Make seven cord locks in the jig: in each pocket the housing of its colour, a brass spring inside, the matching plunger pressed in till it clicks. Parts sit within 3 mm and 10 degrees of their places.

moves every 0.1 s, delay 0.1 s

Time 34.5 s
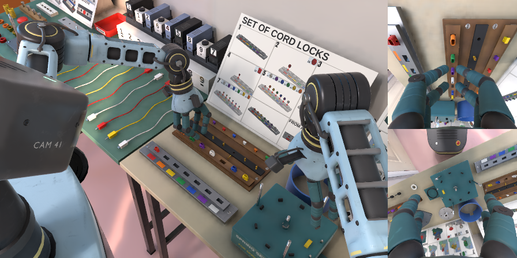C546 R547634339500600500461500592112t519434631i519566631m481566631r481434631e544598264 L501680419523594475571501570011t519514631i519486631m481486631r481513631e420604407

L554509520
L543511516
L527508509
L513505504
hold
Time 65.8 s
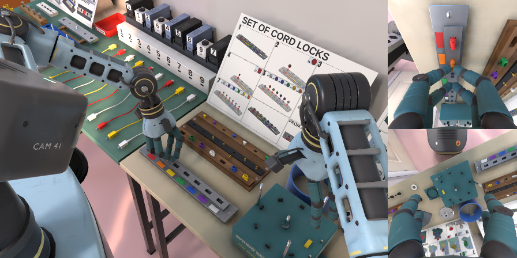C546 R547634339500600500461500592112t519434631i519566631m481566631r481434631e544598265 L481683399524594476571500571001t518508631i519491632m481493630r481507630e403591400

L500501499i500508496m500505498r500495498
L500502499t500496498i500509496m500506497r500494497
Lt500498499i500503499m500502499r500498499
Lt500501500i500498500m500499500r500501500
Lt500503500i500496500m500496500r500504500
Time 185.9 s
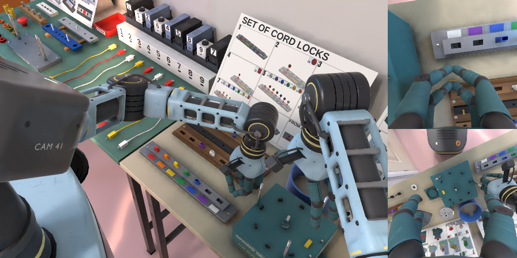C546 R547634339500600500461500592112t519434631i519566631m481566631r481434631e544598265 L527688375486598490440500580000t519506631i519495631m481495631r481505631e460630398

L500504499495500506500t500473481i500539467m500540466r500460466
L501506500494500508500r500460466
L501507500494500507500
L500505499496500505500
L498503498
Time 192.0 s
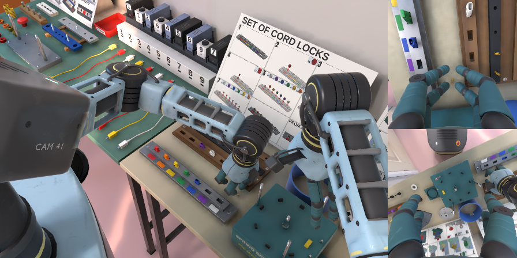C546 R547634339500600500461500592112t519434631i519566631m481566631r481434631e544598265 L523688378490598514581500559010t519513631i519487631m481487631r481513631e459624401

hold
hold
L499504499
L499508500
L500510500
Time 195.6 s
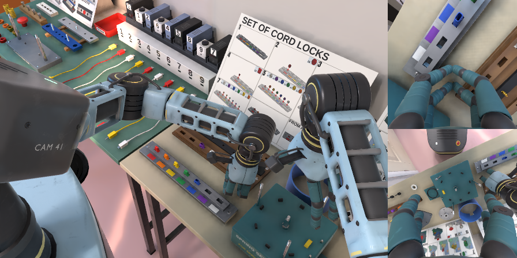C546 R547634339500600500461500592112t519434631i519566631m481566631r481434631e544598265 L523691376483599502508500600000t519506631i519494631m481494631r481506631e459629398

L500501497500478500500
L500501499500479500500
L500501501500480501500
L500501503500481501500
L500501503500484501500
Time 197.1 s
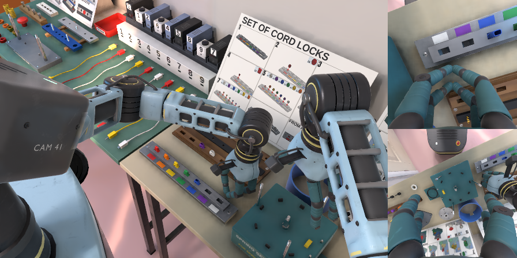C546 R547634339500600500461500592112t519434631i519566631m481566631r481434631e544598265 L523691376485599492452500588000t519506631i519494631m481494631r481506631e457631398

L501501497502477498500
L501501497502479498500
L501501497502480498500
L501501497501482499500
L501501497501484499500
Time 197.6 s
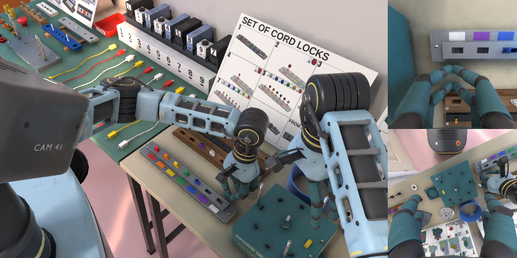C546 R547634339500600500461500592112t519434631i519566631m481566631r481434631e544598265 L524691375491599491428500570000t519506631i519494631m481494631r481506631e455632398

L500501498500489500500
L500501498500494500500
hold
hold
hold
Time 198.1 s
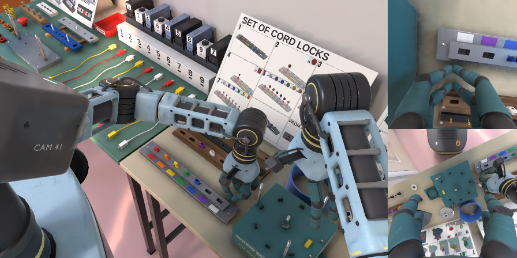C546 R547634339500600500461500592112t519434631i519566631m481566631r481434631e544598265 L525691374493599490420500560000t519506631i519494631m481494631r481506631e454632398

L500499499
hold
hold
hold
hold
hold
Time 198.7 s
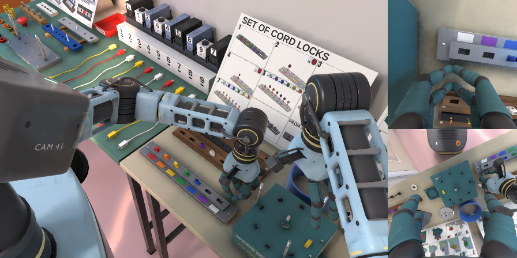C546 R547634339500600500461500592112t519434631i519566631m481566631r481434631e544598265 L525691374492599490420500560000t519506631i519494631m481494631r481506631e454632398

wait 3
Lt500498499i500504498m500503498r500496498
Lt500501500i500500499m500499499r500501499
Lt500505500i500495500m500495500r500505500
Lt500506500i500494500m500494500r500506500
Li500495500
hold
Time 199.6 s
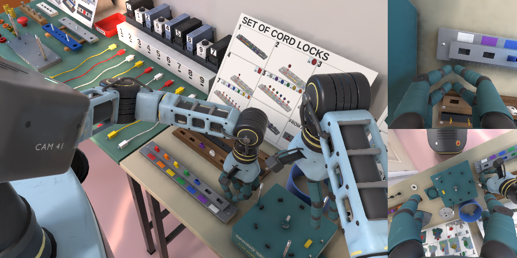C546 R547634339500600500461500592112t519434631i519566631m481566631r481434631e544598265 L525691374492599490420500560003t519510631i519491631m481490631r481510631e454632398

hold
Li500499500r500501500
L499498499
L499496499t500501500i500499500m500499500r500501500
L497491500502502499500t500502500i500497500m500498500r500502500
L496485501504506497500t500501500i500499500m500499500r500501500
L492481504506509495500t500505500i500495500m500495500r500505500
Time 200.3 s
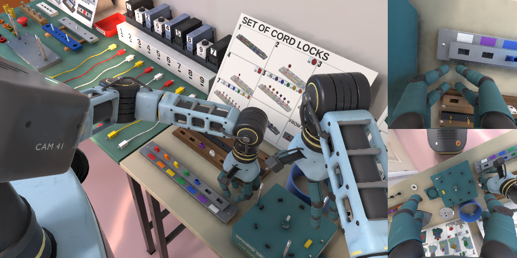C546 R547634339500600500461500592112t519434631i519566631m481566631r481434631e544598265 L524690374493599491421500561011t519513631i519487631m481487631r481513631e454632398

L489480507507511493500t500504500
L489484506507510494500
hold
hold
L499498500
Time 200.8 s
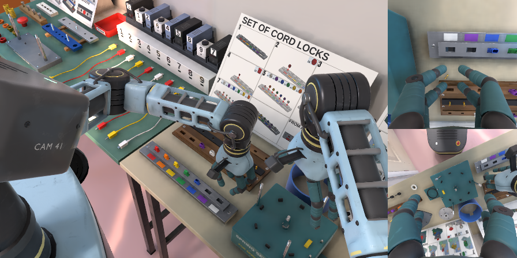C546 R547634339500600500461500592112t519434631i519566631m481566631r481434631e544598265 L521684377500600500429500570020t519518631i519482631m481482631r481518631e449628402

hold
hold
Lt500501500
Lt500508502i500492502m500492502r500508502
Lt500524504i500476504m500476504r500524504
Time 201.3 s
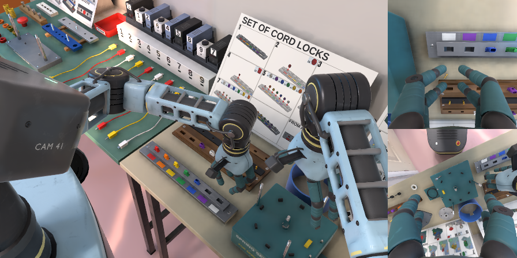C546 R547634339500600500461500592112t519434631i519566631m481566631r481434631e544598265 L521683377500600500429500571021t519519631i519482631m481482631r481518631e449628402

Lt500536502i500461502m500461502r500539502
Lt500537498i500459498m500459498r500541498
Lt500527496
hold
hold
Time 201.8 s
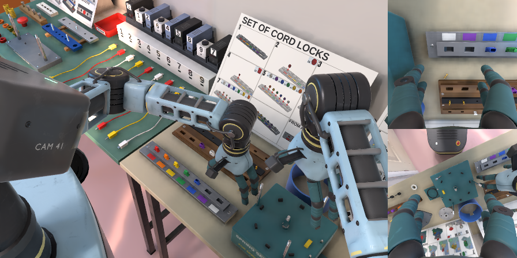C546 R547634339500600500461500592112t519434631i519566631m481566631r481434631e544598265 L521683377500600500429500571109t519563632i519438633m481438632r481562632e449628402

hold
L500500499t500493500i500506500m500507500r500493500
L500501499t500488500i500511500m500512500r500488500
L500502498m500512500
L500503498500502500500t500490499i500510499m500511499r500490499
L501506497500504500500t500489499i500510499m500511499r500489499
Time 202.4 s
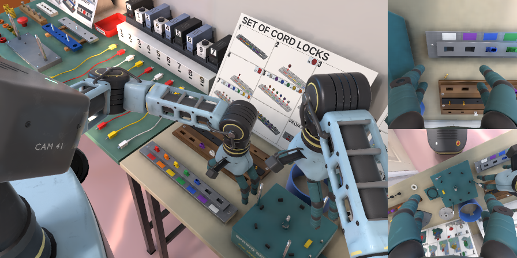C546 R547634339500600500461500592112t519434631i519566631m481566631r481434631e544598265 L521684377500600500429500571094t519554631i519444632m481446631r481555631e449628402

L502508496500506500500t500489496i500510499m500511495r500489497
L503512495500507500500t500488488i500511493m500513488r500488490
L503514495500508500500t500483482i500513487m500518482r500484484
L504515494500508499500t500486485i500517483m500515485r500485484
L504514494500506499500t500489489i500514485m500511488r500488487
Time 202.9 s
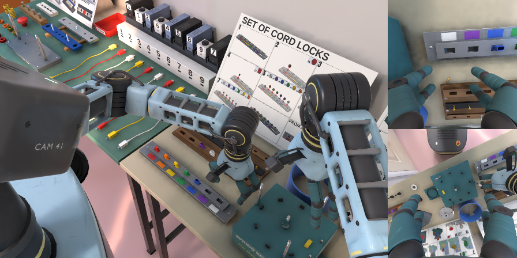C546 R547634339500600500461500592112t519434631i519566631m481566631r481434631e544598265 L522688376499600500435500576061t519537621i519459626m481463622r481539624e450630401

L502510496500504499500t500491494i500510489m500509493r500491491
Lt500491497i500508493m500508496r500492495
L500501498t500490499i500508496m500509498r500491497
Lt500494500i500509498m500510499r500490499
Lt500495499i500510499m500506499r500494499
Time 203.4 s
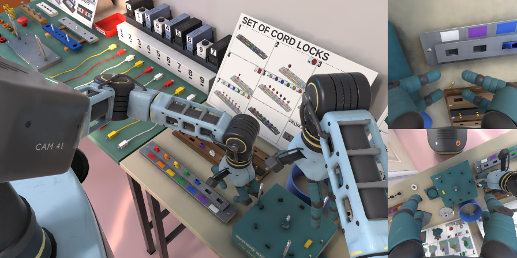C546 R547634339500600500461500592112t519434631i519566631m481566631r481434631e544598265 L523692375500600500440500580028t519520610i519476610m481478610r481523610e451631400

Lt500495500i500506500m500505500r500495500
Li500505500m500504500r500495500
Lt500498499i500502498m500503498r500497498
L499503499t500499500i500503500m500502500r500497500
L499509499i500502500
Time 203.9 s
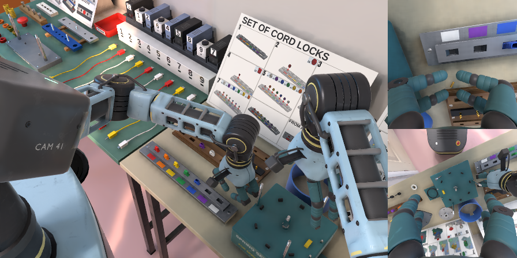C546 R547634339500600500461500592112t519434631i519566631m481566631r481434631e544598265 L523692375500600500440500580011t519513609i519486609m481487609r481514609e451631400

L499513499
L499514499
L499512499
L500508499
L500504499
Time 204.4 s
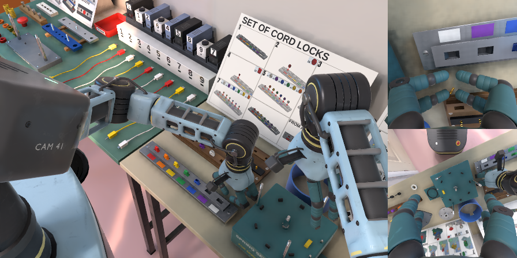C546 R547634339500600500461500592112t519434631i519566631m481566631r481434631e544598265 L523697375500600500440500580009t519512609i519487609m481487609r481513609e451633399

hold
hold
hold
Lt500495500i500505500m500505500r500495500
L499500499
Lt500495500i500505500m500505500r500495500
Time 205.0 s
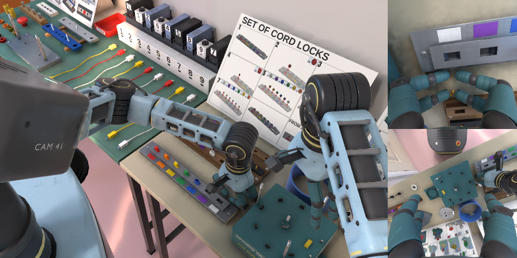C546 R547634339500600500461500592112t519434631i519566631m481566631r481434631e544598265 L523698375500600500440500580005t519510609i519489609m481489609r481511609e451633399

L499501499t500495500i500505500m500505500r500495500
Lt500499499i500501499m500501499r500499499
Lt500499498i500503497m500503497r500497497
Lt500499498i500503497m500503497r500497497
L500500499t500498499i500504498m500504498r500496498
hold
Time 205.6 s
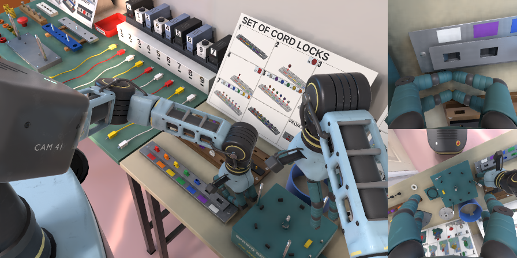C546 R547634339500600500461500592112t519434631i519566631m481566631r481434631e544598265 L523698375500600500440500580000t519506608i519493608m481493608r481506608e451633399

hold
Lt500498499
hold
hold
L499501499
hold
L499500499
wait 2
L499499499500500501500
L499497499
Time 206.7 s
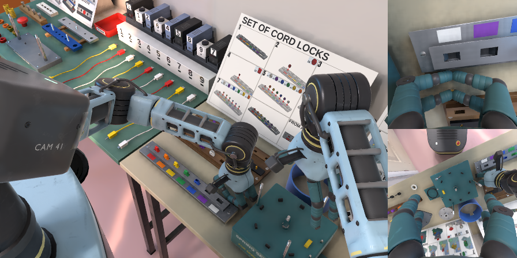C546 R547634339500600500461500592112t519434631i519566631m481566631r481434631e544598265 L523698375500600500440500580000t519506608i519494608m481494608r481506608e451633399

L500494499
L500490499m500503498
L500486499
L499484499
L499481499
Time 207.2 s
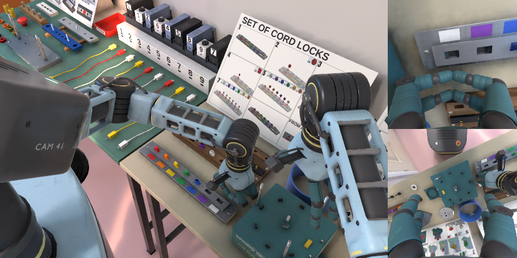C546 R547634339500600500461500592112t519434631i519566631m481566631r481434631e544598265 L523695375500600500440500580000t519506608i519494608m481494609r481506608e451632399

L499481499
L500485499
hold
hold
hold
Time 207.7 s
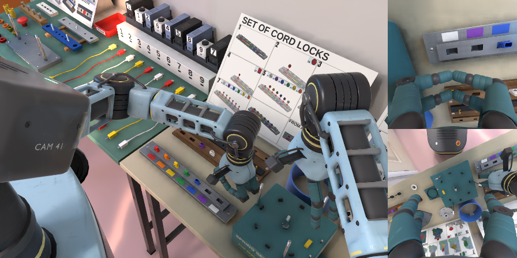C546 R547634339500600500461500592112t519434631i519566631m481566631r481434631e544598265 L523689375500600500440500580000t519506608i519494608m481494609r481506609e451631400

hold
L496495499498500497500
L492490499494499493500
L489487500489498489500
L487487500485496487500
L487487500484495486500
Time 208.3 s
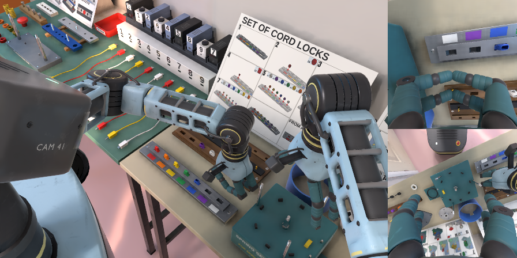C546 R547634339500600500461500592112t519434631i519566631m481566631r481434631e544598265 L522687375506600494439508579000t519506608i519494608m481494609r481506609e446629402

L488488500483493485500
L489489499483492486500
L490490499482491486500
L490491499482490487500
L491492499481490488500
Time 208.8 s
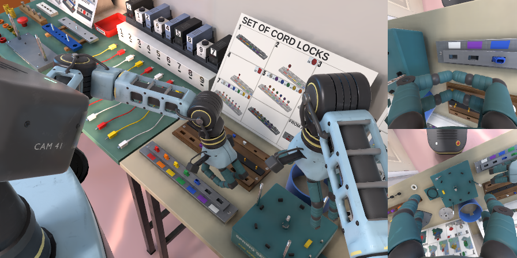C546 R547634339500600500461500592112t519434631i519566631m481566631r481434631e544598265 L518682374527593474437537568000t519506608i519494608m481494609r481506609e429620406

L491492500481489489500
L492493500481488490500
L492493500481487492500
L492494500480487493500
L492494500480487494500
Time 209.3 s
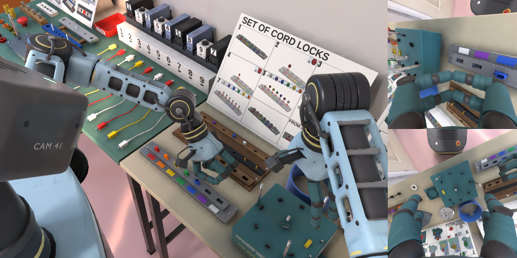C546 R547634339500600500461500592112t519434631i519566631m481566631r481434631e544598265 L515679374545578457435562544000t519506608i519494608m481494609r481506609e419609406

L492495501480487495500
L493496501481487496500
L493496501480487497500
L493497501480487498500
L493497501480487500500
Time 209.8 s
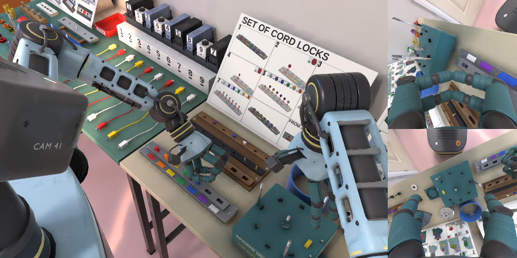C546 R547634339500600500461500592112t519434631i519566631m481566631r481434631e544598265 L512677374559561447435575513000t519506608i519494608m481494608r481506609e415602406

L493497501480487501500
L493497501479488501500
L494498501479488502500
L494498501479488503500
L494499502479488504500
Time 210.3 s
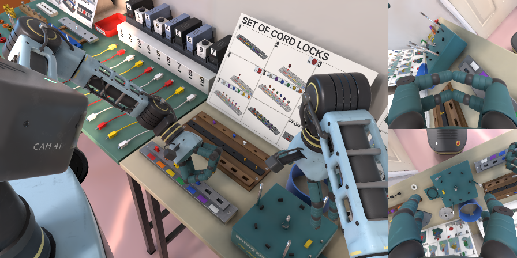C546 R547634339500600500461500592112t519434631i519566631m481566631r481434631e544598265 L509676375568545443435573480000t519506608i519494608m481494609r481506609e414600405

L493499502480489505500
L493500502480489506500
L494500502480490506500
L494501502480490507500
L494501502480490508500
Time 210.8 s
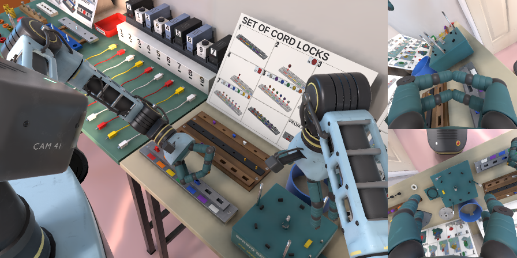C546 R547634339500600500461500592112t519434631i519566631m481566631r481434631e544598265 L507675376575534443435558450000t519506608i519494608m481494609r481506609e414601405

L494502502480490508500
L494503502480490509500
L494503503480491509500
L494504503480491510500
L494505502481491511500
